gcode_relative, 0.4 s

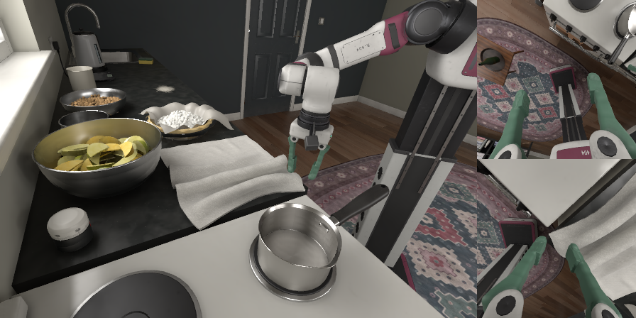R 361 -427 61, -1 0 -100, -22 -98 0, 36. L 527 -20 381, 0 0 -100, 0 -100 0, 100. Camera 906 -442 398, -82 -23 -52, -30 95 5

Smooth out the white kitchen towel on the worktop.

T1 G91 G1 X0.2 Y0.1 Z-5.1 A-0.3 B-0.1 C-0.2 S36.4
T2 G91 G1 X0.0 Y0.1 Z0.0
